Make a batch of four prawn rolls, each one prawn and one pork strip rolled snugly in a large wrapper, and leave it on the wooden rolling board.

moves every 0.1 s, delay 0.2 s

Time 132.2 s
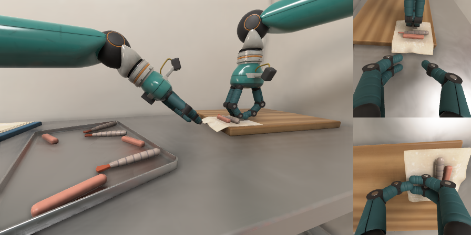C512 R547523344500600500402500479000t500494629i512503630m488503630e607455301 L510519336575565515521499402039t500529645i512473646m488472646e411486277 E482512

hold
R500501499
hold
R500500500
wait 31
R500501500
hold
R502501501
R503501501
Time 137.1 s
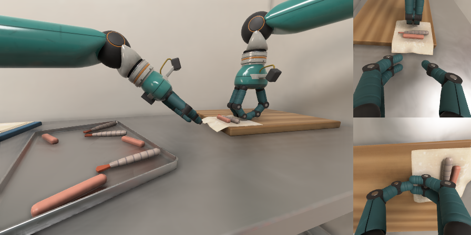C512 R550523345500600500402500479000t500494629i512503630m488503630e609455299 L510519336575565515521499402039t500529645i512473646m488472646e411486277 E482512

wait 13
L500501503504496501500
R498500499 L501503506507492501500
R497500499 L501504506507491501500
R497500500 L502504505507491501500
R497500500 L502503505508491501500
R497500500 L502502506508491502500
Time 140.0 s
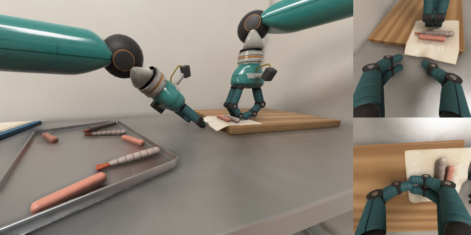C512 R548522344500600500402500479000t500494629i512503630m488503630e608455301 L512523343563560549546522414039t500529645i512472646m488472646e410484277 E482512

hold
hold
hold
hold
hold
hold
Lt500501501
hold
hold
hold
hold
hold
hold
hold
hold
Lt500502500
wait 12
L502501501
L504501502
L505501502
L505501501
L505501501t500501501
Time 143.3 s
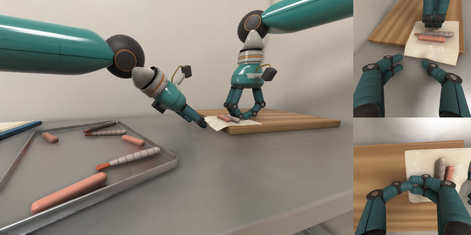C512 R548523344500600500402500479000t500494629i512503630m488503630e608455301 L514523343563560549546522414040t500529645i512472646m488472646e412484277 E482512

L505500501
L505499501
L505499501
L504498501
L504497501
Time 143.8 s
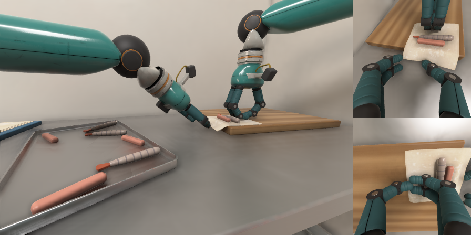C512 R548523344500600500402500479000t500494629i512503630m488503630e608455301 L516522343563560549546522414040t500529646i512472646m488472646e414485278 E482512

L503496501
L502496501t500499499
L502497501
L503497500
L503496500
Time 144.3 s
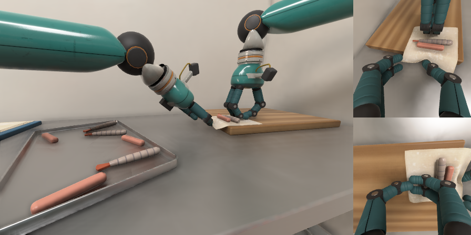C512 R548523344500600500402500479000t500494629i512503630m488503630e608455301 L518521344563560549546522414040t500529646i512472646m488472646e415484279 E482512

L502496501
L501498501
hold
L500500500
hold
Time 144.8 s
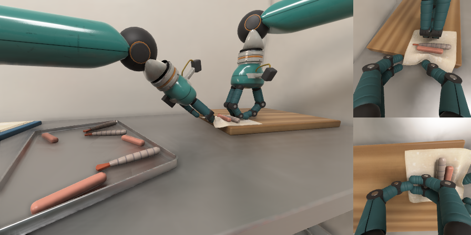C512 R548523344500600500402500479000t500494629i512503630m488503630e608455301 L519519344563560549546522414039t500529645i512472646m488472646e416483279 E482512

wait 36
L499498500
L498496499
L498495499
L499496500
L500496501
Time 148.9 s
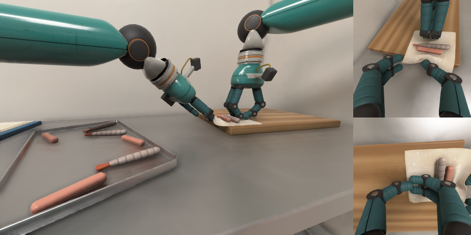C512 R548523344500600500402500479000t500494629i512503630m488503630e608455300 L518518344563560549546522414039t500529645i512472646m488472646e416483279 E482512

L501496501
L502496500
L502496500
L501496500
L500496500
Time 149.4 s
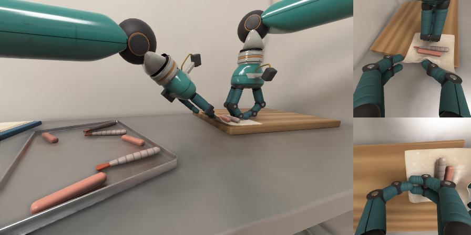C512 R548523344500600500402500479000t500494629i512503630m488503630e608455301 L519516344563560549546522414039t500529645i512473646m488472646e416481280 E482512

hold
hold
hold
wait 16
R501495500
R503489500
